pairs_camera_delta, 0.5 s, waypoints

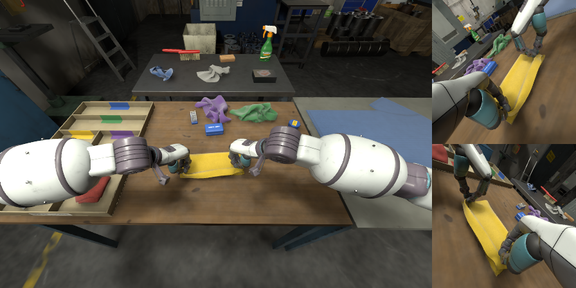R 92 86 658, 0 64 77, -61 -61 51, 0, tips 21 58 149, 30 66 152, 6 66 151. L -137 104 646, 0 64 77, -52 66 -54, 0, tips 20 -57 150, 32 -68 154, 6 -62 151. Base. Head 0 50. Camera 1409, 0 -64 -77

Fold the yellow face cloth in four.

R: position x=-2 y=+8 z=+17 rotation rx=+0.0 ry=-0.1 rz=+0.0 thumb thumb_x=+3 thumb_y=+14 thumb_z=-7 index index_x=-1 index_y=-13 index_z=-5 middle middle_x=+0 middle_y=-1 middle_z=-1 | L: position x=-2 y=+6 z=+18 thumb thumb_x=+4 thumb_y=-17 thumb_z=-8 index index_x=-3 index_y=+16 index_z=-7 middle middle_x=+0 middle_y=+2 middle_z=-1 | head pan=-0.1 tilt=-0.1
